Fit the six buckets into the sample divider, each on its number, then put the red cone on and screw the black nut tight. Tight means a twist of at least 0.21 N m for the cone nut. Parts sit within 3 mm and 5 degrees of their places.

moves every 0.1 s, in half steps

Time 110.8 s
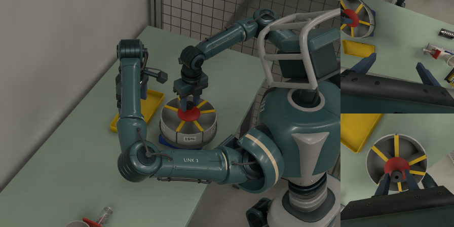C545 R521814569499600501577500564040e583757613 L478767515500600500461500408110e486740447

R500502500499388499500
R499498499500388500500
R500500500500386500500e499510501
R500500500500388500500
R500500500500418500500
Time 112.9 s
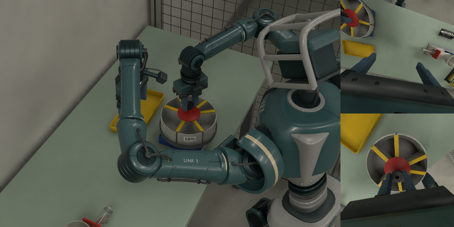C545 R521814569500600501589500546030e583756612 L478767515500600500461500408110e486740447

R501500501500614500500e501488499
R503500500500614503500
R503500500501612501500
R504500501501614501500e503490500
R504500501501612501500
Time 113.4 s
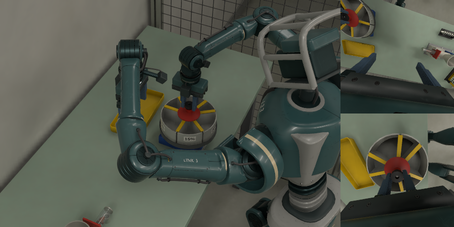C545 R521814569500600501591500458030e582754612 L478767515500600500461500408110e486740447

R504500501501612501500e504482499
R504500501501612501500
R506500500501614501500
R506500500501614501500e503484497
R506500500501614501500
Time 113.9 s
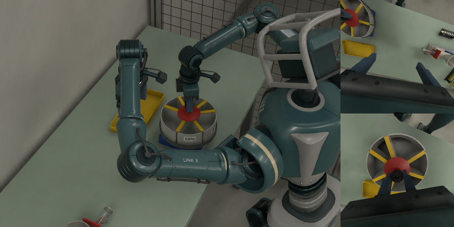C545 R521814569501600500502500400030e583750611 L478767516500600500461500408110e486740447

R506500500501610501500e504478496
R507500499501612501500
R506500497503612500500
R506500497501612499500e500478492
R506500497500612500500
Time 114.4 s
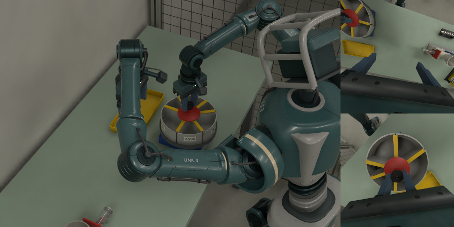C545 R521814570500600500423500436030e583746610 L478767516500600500461500408110e486740447

R506500497500612500500
R504500496500612500500e500476489
R504500496500612500500
R503500497500612500500
R503500497500604500500e500478489
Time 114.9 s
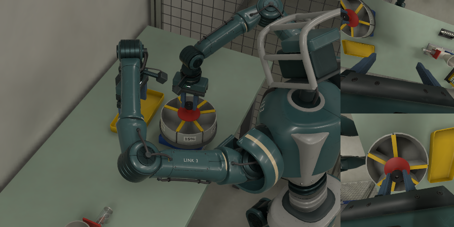C545 R521814570500600500408500540030e584741607 L478767515500600500461500408110e486740447

R501500496499568501500
R501500496499528501500
hold
hold
R500500500500500500500
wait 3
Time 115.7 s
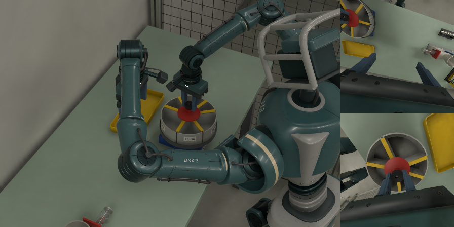C545 R521815570500600500419500559030e583738606 L478767515500600500461500408110e486740447

R500500500500500500510
hold
hold
hold
R500500500500496500500
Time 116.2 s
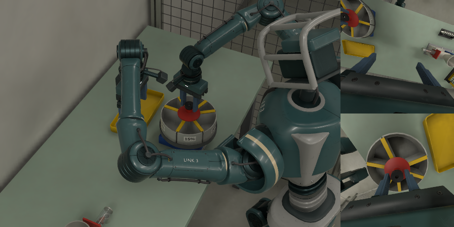C545 R521815570500600500419500559040e583738606 L478767515500600500461500408110e486740447

R501500499500462500500
R500500497500420500500
R500500497500396500500e500522511
R500500500500388500500
R503500500500388500500e500518508
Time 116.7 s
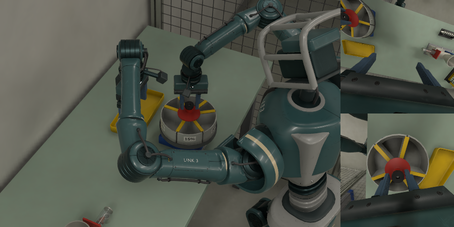C545 R522814569500600500401500486040e583743608 L478767515500600500461500408110e486740447

R500500500500388500500
R500500500500390497500
R500500500500390497500e497520506
R500500500500388500500
R500500500500388500500e499514504
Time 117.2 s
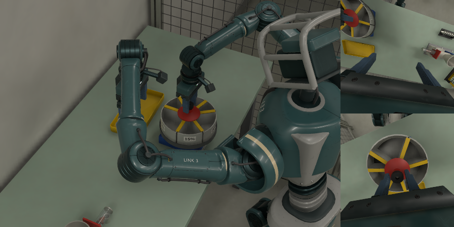C545 R522814569500600500459500409040e583748610 L478767515500600500461500408110e486740447

R500502500501388499500
R500500500500390500500
R500500500500390500500e501512504
R500500500500390500500
R500500500501388499500
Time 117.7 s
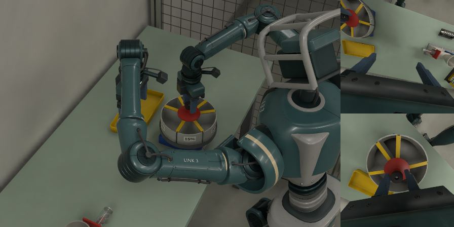C545 R522814569500600500554501416040e583752611 L478767515500600500461500408110e486740447

R500500500500388497500e499510501
R500500500500390500500
R500500500500390500500
R500500500500388500500e500510503
R500500500501388499500
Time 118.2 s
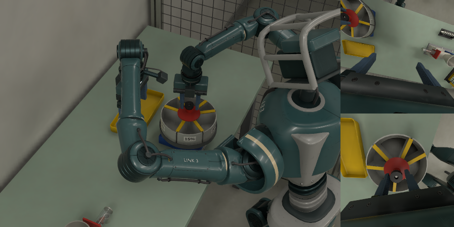C545 R521814569500600500600500500040e583755612 L478767515500600500461500408110e486740447

R500500500500388500500
R500502500500390500500e499510501
R500500500500424500500
R500500500500468500500
hold
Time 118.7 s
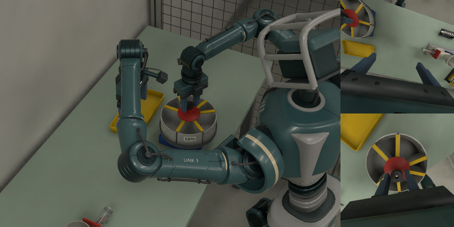C545 R522814569499600500580500560040e583757613 L478767515500600500461500408110e486740447

R500500500500500500460
R500500500
hold
hold
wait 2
R501500501500546500500
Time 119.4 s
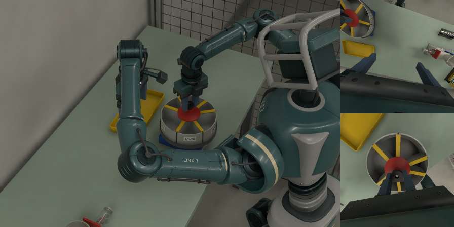C545 R521814569499600500580501560030e583757613 L478767515500600500461500408110e486740447

R501500501500592500500
R501500501500614500500e500488497
R503500503500614500500
R503500503500616500500
R503500503500616500500e500486497
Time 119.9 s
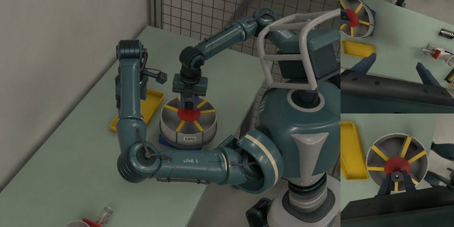C545 R521814569500600501596500473030e583755612 L478767515500600500461500408110e486740447

R504500501500618500500
R506500503500618500500e503482497
R507500502501616501500
R507500502501616501500
R507500502501616501500e503482497
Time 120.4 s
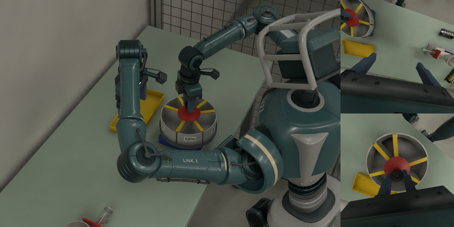C545 R521814569500600500526500403030e583752611 L478767515500600500461500408110e486740447

R507500499500616500500
R507500499500616500500
R507500499500610500500e500482494
R507500499500596500500
R507500496500574500500
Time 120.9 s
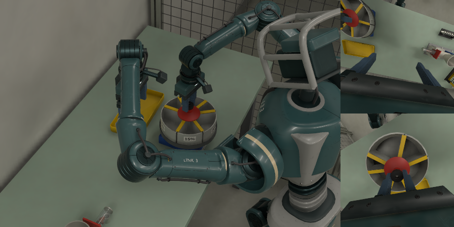C545 R521815570500600500440500420030e583747610 L478767516500600500461500408110e486740447

R507500496500564500500
R507500496500562500500e500484494
R506500494500562500500e500484494
R506500494499562499500e500486494
R504500496499562499500e500488494
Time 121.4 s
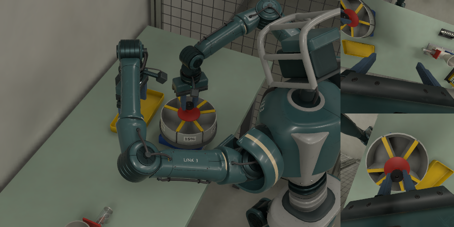C545 R521815570500600500405500470030e583744609 L478767516500600500461500408110e486740447

R504500496499560499500
R504500496500546500500
R500500500500490500500
hold
hold
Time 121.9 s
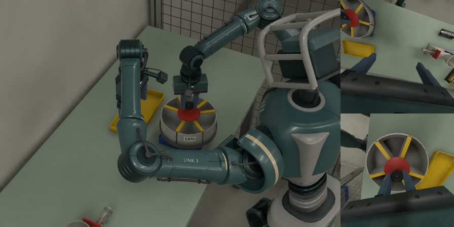C545 R521815570500600500401500487030e583744609 L478767515500600500461500408110e486740447

hold
hold
R500500500500498500514
hold
hold
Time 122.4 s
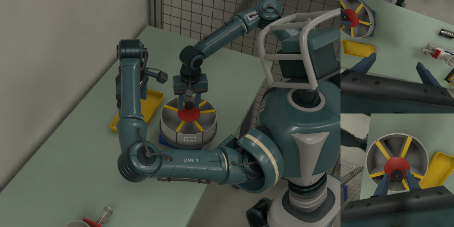C545 R521815570500600500401500485044e583744609 L478767515500600500461500408110e486740447

hold
R500494500500500500540
R500474500500500500540
R500448500500500500538
R501422499e513460490
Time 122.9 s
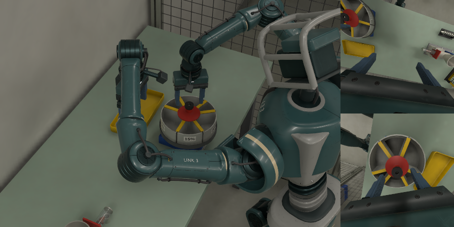C545 R521809570500600500401500485071e584742609 L478767515500600500461500408110e486740447

R500404500
R500402500
R500410500 L500500500
R500434500
R499458499
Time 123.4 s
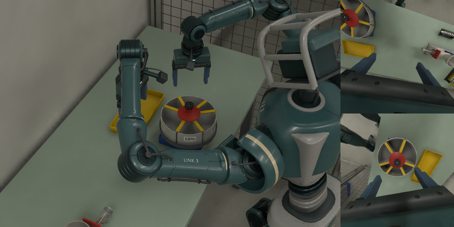C545 R521787570500600500401500485091e587732606 L478767515500600500461500408110e486740447

R500480500
hold
hold
hold
hold
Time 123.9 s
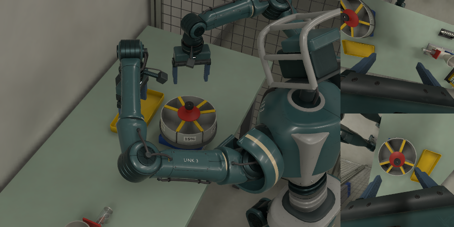C545 R521784570500600500401500485091e587731605 L478767515500600500461500408110e486740447

hold
hold
hold
hold
hold
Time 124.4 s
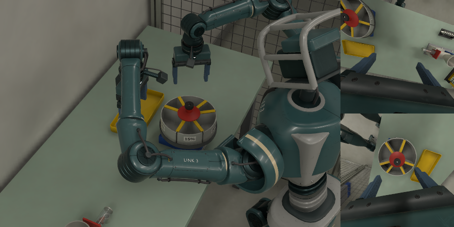C545 R521784570500600500401500485091e587731605 L478767515500600500461500408110e486740447

done
